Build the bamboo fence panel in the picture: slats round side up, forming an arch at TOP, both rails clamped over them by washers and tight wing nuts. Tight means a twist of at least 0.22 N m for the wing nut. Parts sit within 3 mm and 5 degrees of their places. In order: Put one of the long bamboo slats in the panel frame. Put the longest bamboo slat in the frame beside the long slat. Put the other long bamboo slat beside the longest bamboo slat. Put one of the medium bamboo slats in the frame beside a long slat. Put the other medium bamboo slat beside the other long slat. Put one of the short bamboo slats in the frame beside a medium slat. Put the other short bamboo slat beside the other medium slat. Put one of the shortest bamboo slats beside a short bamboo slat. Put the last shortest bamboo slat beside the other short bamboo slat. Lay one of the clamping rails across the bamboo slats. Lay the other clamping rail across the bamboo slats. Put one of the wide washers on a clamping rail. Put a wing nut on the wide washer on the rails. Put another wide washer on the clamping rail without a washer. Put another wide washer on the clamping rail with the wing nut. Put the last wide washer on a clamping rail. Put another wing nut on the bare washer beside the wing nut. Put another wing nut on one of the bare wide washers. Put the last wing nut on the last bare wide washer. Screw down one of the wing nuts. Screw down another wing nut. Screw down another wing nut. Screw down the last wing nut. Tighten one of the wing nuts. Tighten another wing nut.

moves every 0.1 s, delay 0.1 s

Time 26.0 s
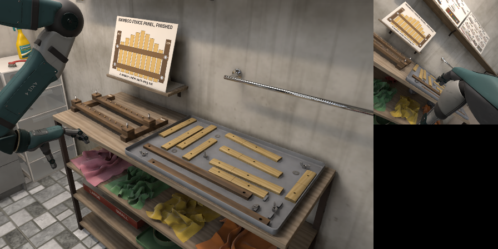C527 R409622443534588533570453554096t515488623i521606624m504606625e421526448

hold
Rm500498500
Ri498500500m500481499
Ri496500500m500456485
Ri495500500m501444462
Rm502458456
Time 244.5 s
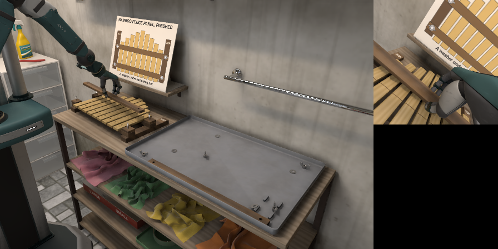C527 R406631586495600505569500572025t516525624i522564625m504565625e354514513

hold
hold
hold
hold
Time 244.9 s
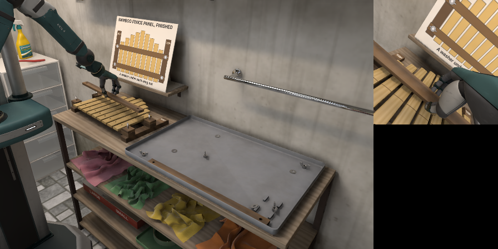C527 R405631587495600505569500572025t516525624i522564625m504565625e353514514

R512500504499500499500
R524500508498499498500
R528500510498499498500
R522501508498499498500
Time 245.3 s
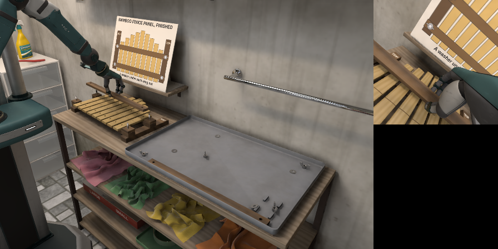C527 R409631589496600504569500573025t516525624i522564625m504565625e355516515

R513506504
R505511501
R501510500
R499507499
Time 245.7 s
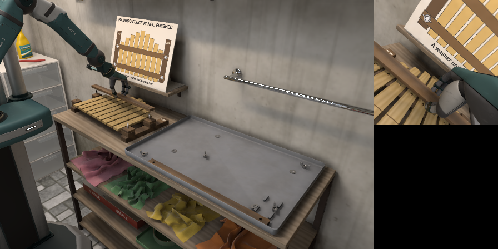C527 R415633591497600502568500573025t516525624i522564625m504565625e359519518

hold
hold
hold
R501501500
R501503500499500501500
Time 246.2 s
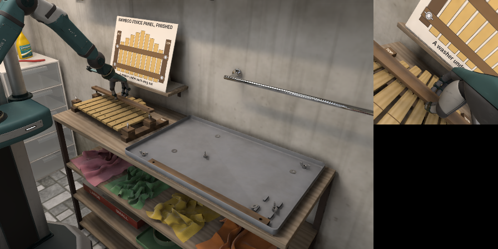C527 R415635591497600502568500573025t516525624i522564625m504565625e359520519

R501503500
R500503500
R499502500
R499502499
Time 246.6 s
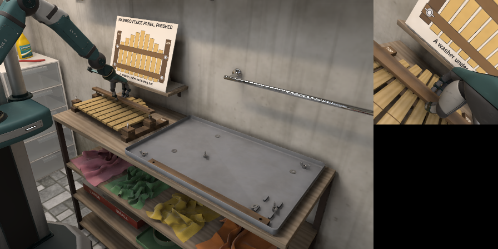C527 R415637591497600501568502573025t516525624i522564625m504565625e360521520

R500502499
R501502499
R501502499
R501502500
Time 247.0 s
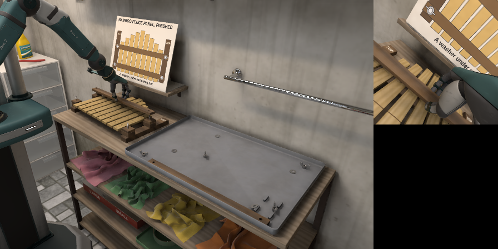C527 R415638591497600501568501573025t516525624i522564625m504565625e360521520

R500502500
R500502501t501520494m501493497
R499503501
hold
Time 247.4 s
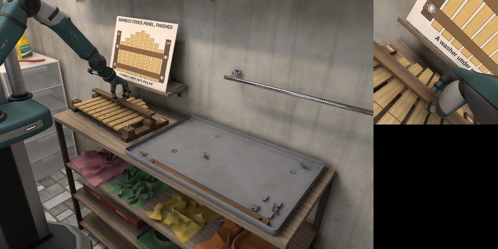C527 R416639591497600501568502573025t516525624i522564625m504565625e361522521

R499502500
R499502499
R500503499
hold
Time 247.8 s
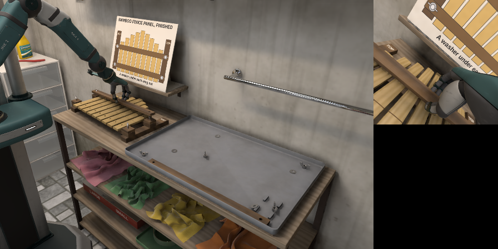C527 R415640591497600501568501573025t515525624i522564625m505565625e361523521

R500501500
R500500500
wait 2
R499498499
R499498499501500500500
R499498500
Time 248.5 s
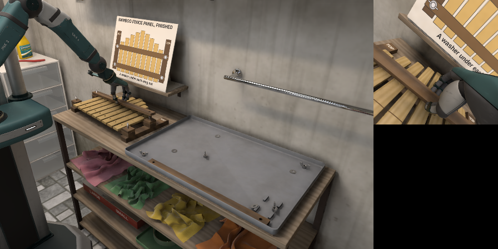C527 R415641591497600501568501573025t515525624i522564625m505565625e362523521

R499499501
R499499500
R499499499
R499498498
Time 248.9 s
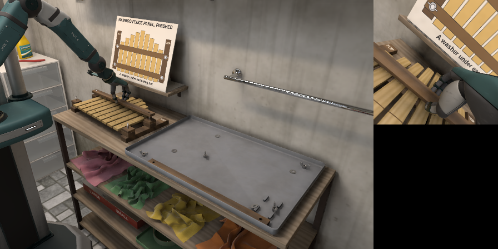C527 R415640591497600502568501573025t515525624i522564625m505565625e361523521

R500499498500500500500
R501499499
R501499500
R501499501
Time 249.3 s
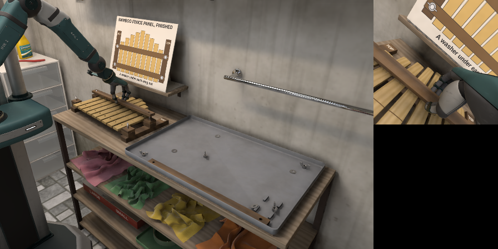C527 R415640591497600502568501573025t516525624i522564625m505565625e361522521

R501499501
R500499500
R499498500
hold
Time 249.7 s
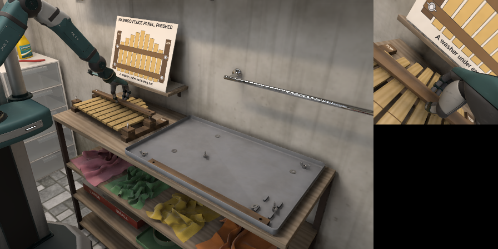C527 R416640591497600502568501573025t515525624i522564625m505565625e361522521

R499499500
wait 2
R500499499
R500498499
R499498501
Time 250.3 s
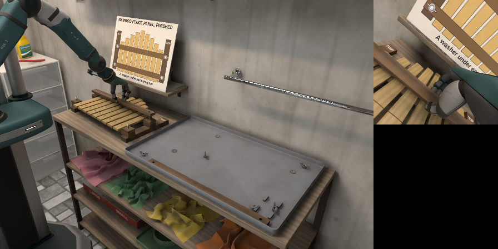C527 R415639591497600502568501573025t515525624i522564625m505565625e361522521

hold
R499500500
R499500499
R499500498
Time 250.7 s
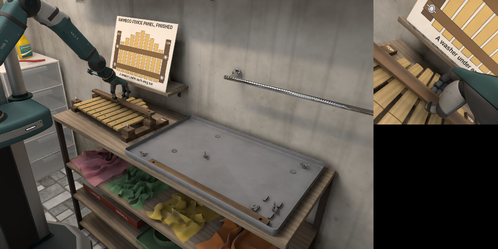C527 R415639591497600502568501573025t515525624i522564625m505565625e361522521

R500500498
R502500499
hold
R501500501
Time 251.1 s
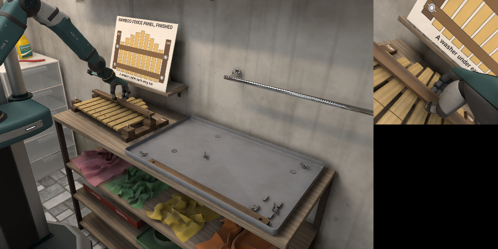C527 R415639591497600502568501573025t516525624i522564625m505565625e361522521

R501500501
R500500501
R499500500
hold
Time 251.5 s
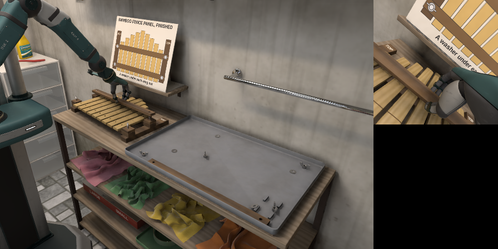C527 R416640591497600502568501573025t516525624i522564625m505565625e361522521

hold
hold
R499498499500501501500
hold
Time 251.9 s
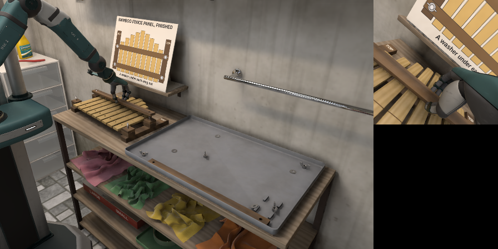C527 R416640591497600502568501573025t515525624i522564625m505565625e361522521

R499498501
R499499502
R498500501
R498500498
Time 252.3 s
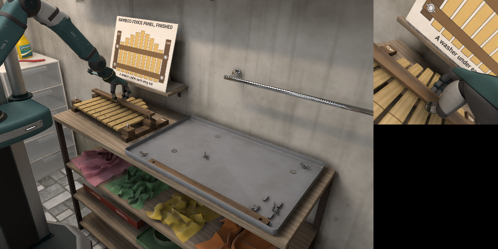C527 R415639591496600502569501573025t515525624i522564625m505565625e361522521

Rt503521495i498486496
R500499497
R501499498
R502500499
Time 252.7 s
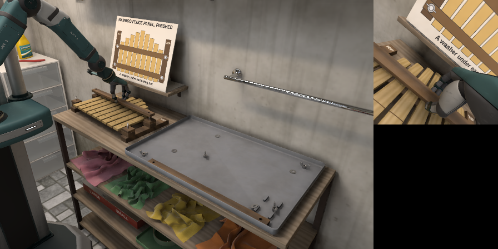C527 R415639591496600502569501573025t515526624i521565626m505566625e361522521

R502500501
R501500502
R500500500
R499500499
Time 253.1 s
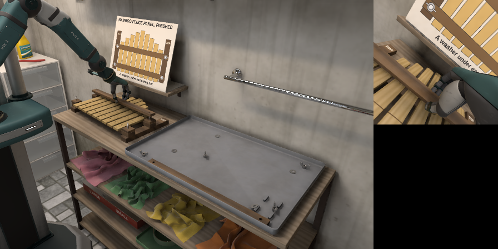C527 R415639591496600502569501573025t515525625i520565626m505565625e361522521

R499499498
hold
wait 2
R501499500
R501498500
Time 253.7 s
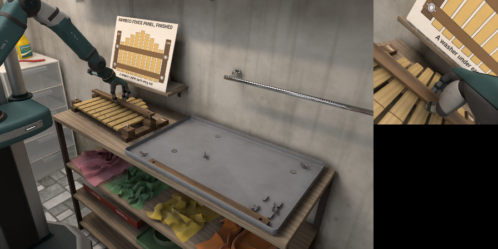C527 R415640591496600502569501573025t515525625i520565626m505565625e361522521

R500498501
R499499502
R499500500
R498500498
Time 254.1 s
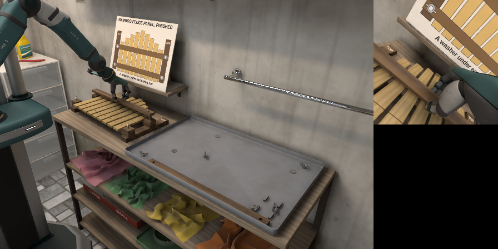C527 R415639592496600502569501573025t515525625i520565626m505565625e361522521

R499499497
R501499497
R503500498
R503500499
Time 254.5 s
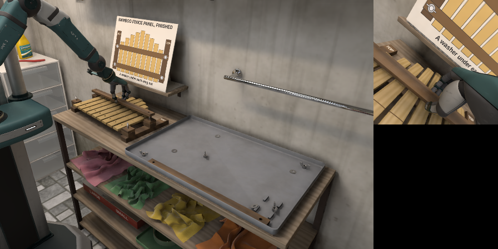C527 R415639591496600502569501573025t515526625i520565626m505565625e361522521

R503500501
R502499502
R500499501
R499499499t503521493m500494498
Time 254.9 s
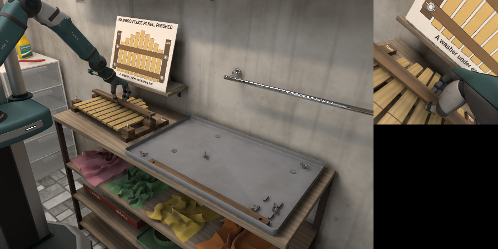C527 R416639591496600501569502573025t515525625i520564626m505565625e361523521

R499500499
hold
hold
hold
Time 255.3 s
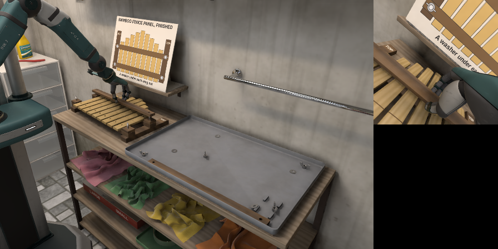C527 R415640591496600502569501573025t515525624i520564626m505565625e361522521

R500498499
R500497500
R499498501
R499499502
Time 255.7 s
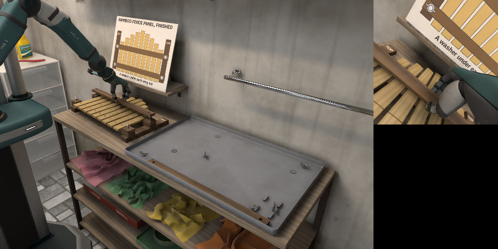C527 R415639591496600502569501573025t515525624i520564626m505565625e361522521

R498500500
R498500498
R499500497500500499500
R501500496
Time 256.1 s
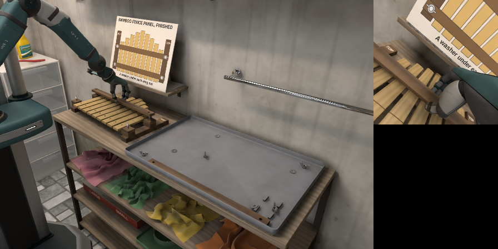C527 R415639591496600502569501573025t515525624i520564626m505565625e361522521

R503500497
R503500499
R503499502
R502499503
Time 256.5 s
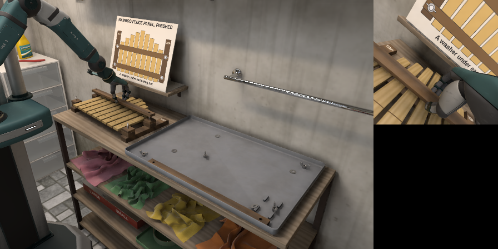C527 R416639591497600502568501573025t515525624i520564626m505565625e361522521

R500500501
R499500499
R499500499
hold
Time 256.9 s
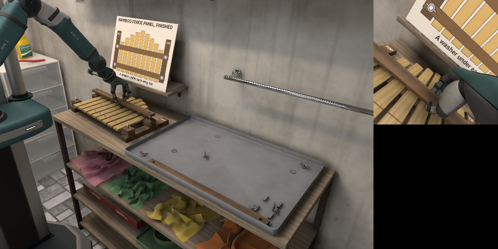C527 R415639591497600502569501573025t515525624i520564626m505565625e361522521

hold
R500502500
R499505500
R499506500499500500500
R500506499
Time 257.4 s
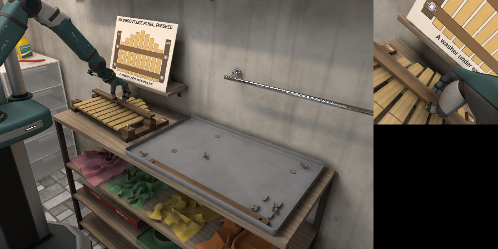C527 R415640591497600502569501573025t515525624i520564626m505565625e361523521

R500506499
R500506499
R500504500t502521494i500486495
R500503500500500500500t501516496i500490497m500496499
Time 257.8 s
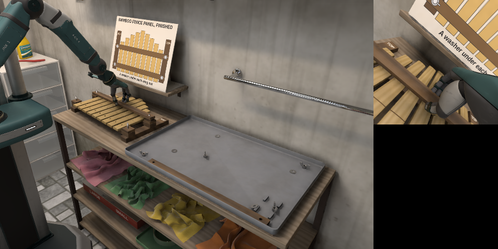C527 R415643591496600501568502573025t515525624i520564626m505565625e362524522

Rt500506499i500496499m500499500
Rt500499500i500501500m500501500
Rt500497500i500503500m500503500
Rt500495500i500505500m500505500
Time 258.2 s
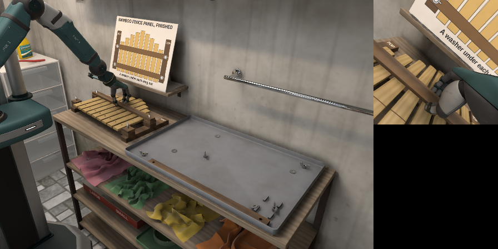C527 R415644591496600501568502573027t515524624i520565626m505566625e363525523

Rt500492500i500512500m500509500
Rt500495500i500509500
Rt500499500i500505500
Rm499502500
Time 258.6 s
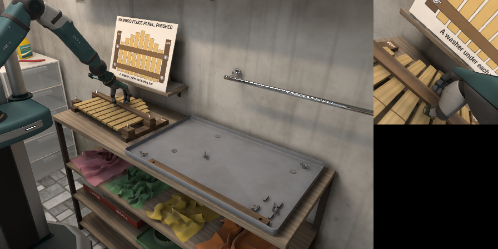C527 R415644591496600501568502573043t515517624i520575626m505574625e363525523

hold
Ri501500500
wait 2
R500499500
R500498500
R500496500
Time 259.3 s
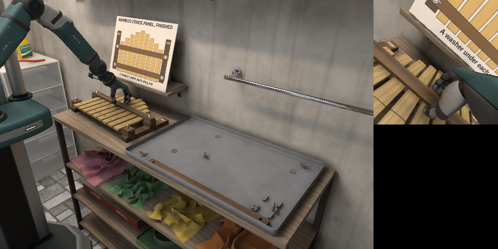C527 R415644591496600501568502573043t515518624i521576626m504576625e363525523

R500493499
R498486497
R496479495
R494474493
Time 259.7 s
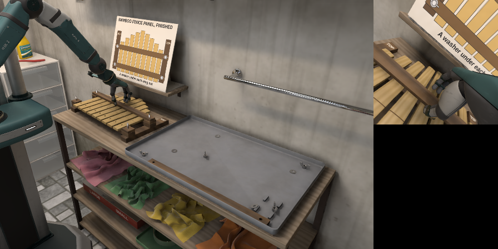C527 R415641591496600501568502573043t515518624i521576626m504576625e361523521

R493473492
R494478493
R496485495
R498493497
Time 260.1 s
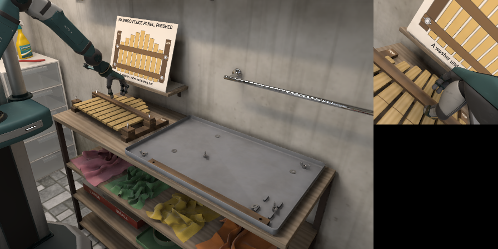C527 R413631588497600502568501573043t515518624i521576626m504576625e356517515

hold
hold
hold
B501500500
B506500500
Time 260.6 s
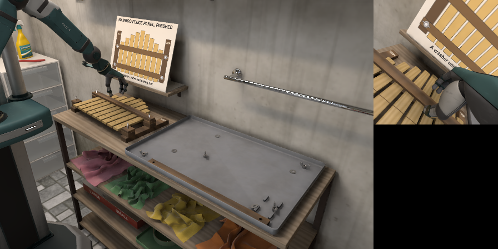C527 R412629587496600501568502573043t515518624i521576626m504576625e355516514

B513500500
B521500500
B528500500
B536500500
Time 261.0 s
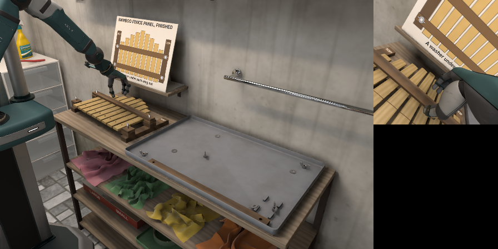C527 R416629584496600501568502573043t515518624i521576626m504576625e359516511

B542500500
B548500500
B553500500
B558500500
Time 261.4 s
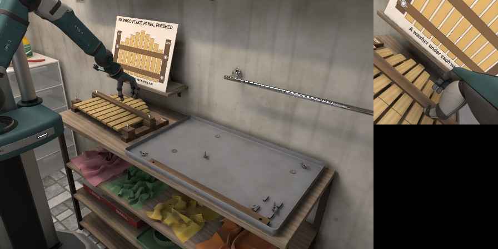C527 R431629572496600501568502573043t515518624i521576626m504576625e372516500

B563500500
B567500500
B571500500
B573500500
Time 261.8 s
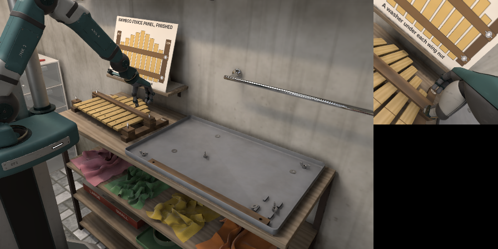C527 R451629555496600501568502573043t515518624i521576626m504576625e392516484

B575500500
B576500500
B577500500
B576500500
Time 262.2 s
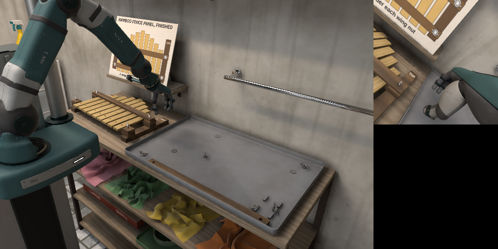C527 R472629538496600501568502573043t515518624i521576626m504576625e415516465

B575500500
B573500500
B571500500
B568500500
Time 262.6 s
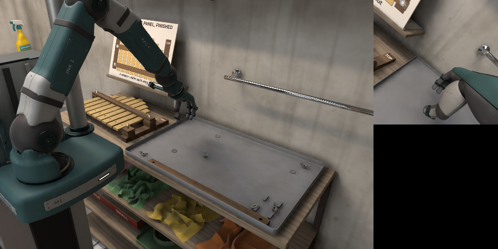C527 R499629516496600501568502573043t515518624i521576626m504576625e439516445

B564500500
B559500500
B554500500
B548500500
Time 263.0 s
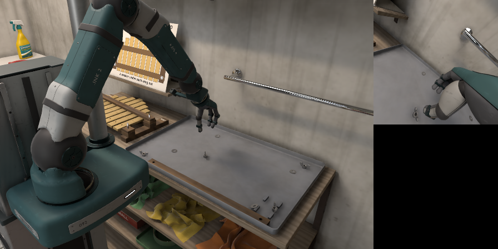C527 R516629501496600501568502573043t515518624i521576626m504576625e460516428

B542500500
B536500500
B529500500
B522500500
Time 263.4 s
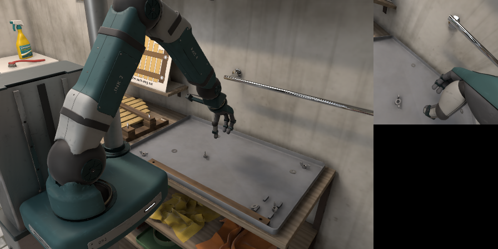C527 R532629488496600501568502573043t515518624i521576626m504576625e474516416

B515500500
B507500500
hold
hold
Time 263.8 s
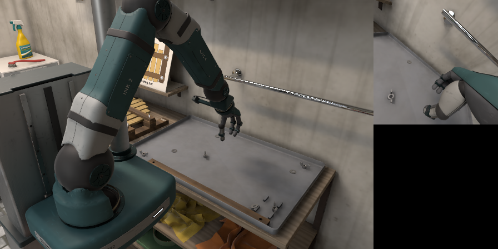C527 R536629485496600501568502573043t515518624i521576626m504576625e479516412

R492500489497499501500t500505500i500494500m500495500
R485501476495499503500
R476503465492498504500i500494500m500495500
R471505458491498505500t500504500i500493500m500495500
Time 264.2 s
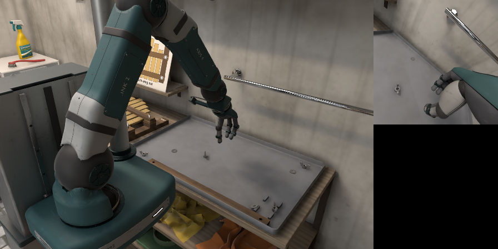C527 R531629479494600497567507574034t515522624i521571626m504571625e477514410

R469509454490498506500t500504500i500494500m500495500
R469512454489498507500i500493500m500495500
R470517456489497507500t500504500i500493500m500495500
R473521459491498506500t500504500i500493500m500495500
